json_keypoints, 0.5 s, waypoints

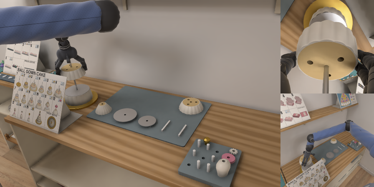R 795 11 213, 27 27 -92, -71 71 0, 133, tips 0 -79 178, 15 77 179, -15 74 179. Base. Camera -150 -1113 788, 72 49 -49, 52 -85 -10
{"arm": {"points": [762.5, -21.5, 323.6, 848.7, -43.1, 212.5, 740.7, 64.8, 212.7], "thumb": [0.0, -79.3, 177.7], "index": [15.2, 77.2, 179.0], "middle": [-15.2, 74.5, 179.4]}, "base": [0.0, 0.0, 0.000]}

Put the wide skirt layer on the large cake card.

{"arm": {"points": [761.8, -22.3, 267.7, 843.2, -38.6, 156.9, 745.5, 59.2, 156.9], "thumb": [0.0, -57.4, 181.2], "index": [15.2, 58.9, 181.4], "middle": [-15.2, 59.0, 181.4]}}
